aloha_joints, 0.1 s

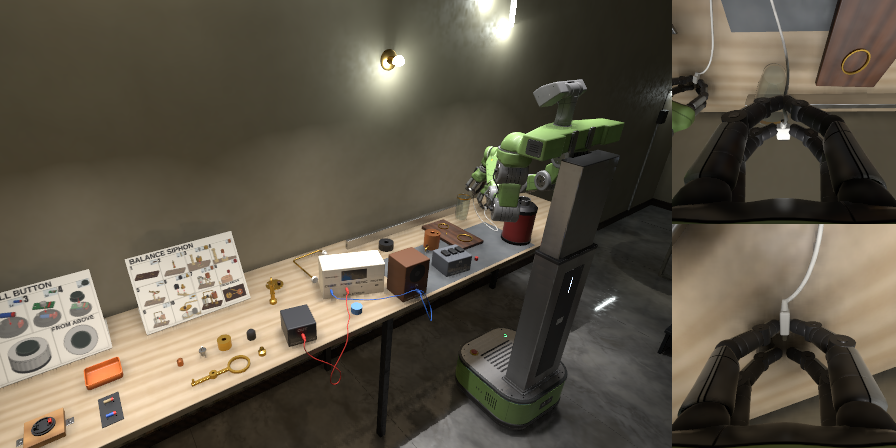R joints 16 29 23 42 144 110 69, 614 -357 17, 5 -3 -100, 51 86 0, 7, tips 18 -10 148, 18 13 147, -18 10 147, -18 -10 147. L joints -41 -6 81 43 30 -126 -9, 505 -94 211, 38 0 -93, 0 100 0, 0, tips 19 3 147, 18 -5 147, -18 -14 146, -18 13 146. Torso joints 743. Base. Camera -931 1633 1085, 77 -45 -45, -51 -86 -1
[-0.724, -0.113, 1.421, 0.756, 0.517, -2.197, -0.163, 0.00, 0.019, 0.003, 0.147, 0.018, -0.005, 0.147, -0.018, -0.014, 0.146, -0.018, 0.013, 0.146, 0.284, 0.500, 0.407, 0.726, 2.505, 1.925, 1.204, 0.06, 0.018, -0.010, 0.148, 0.018, 0.013, 0.147, -0.018, 0.010, 0.147, -0.018, -0.010, 0.147, 0.743, 0.000, 0.000, 0.000]

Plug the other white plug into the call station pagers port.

[-0.717, -0.145, 1.437, 0.780, 0.514, -2.200, -0.171, 0.00, 0.019, -0.021, 0.132, 0.018, 0.029, 0.124, -0.018, 0.018, 0.128, -0.018, -0.019, 0.128, 0.284, 0.494, 0.417, 0.732, 2.499, 1.937, 1.197, 0.06, 0.018, -0.010, 0.147, 0.018, 0.012, 0.147, -0.018, 0.005, 0.147, -0.018, -0.005, 0.147, 0.743, 0.000, 0.000, 0.000]
